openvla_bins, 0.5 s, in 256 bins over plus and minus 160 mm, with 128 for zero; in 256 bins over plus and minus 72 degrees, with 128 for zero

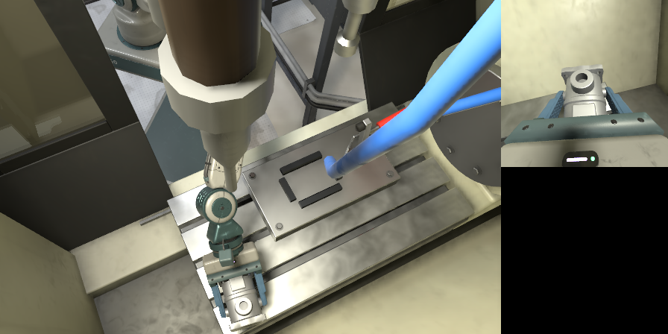R -16 288 859, 23 95 19, -96 26 -11, 78. Camera 943, 0 -42 -91

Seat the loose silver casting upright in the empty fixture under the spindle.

138 90 84 128 122 115 157
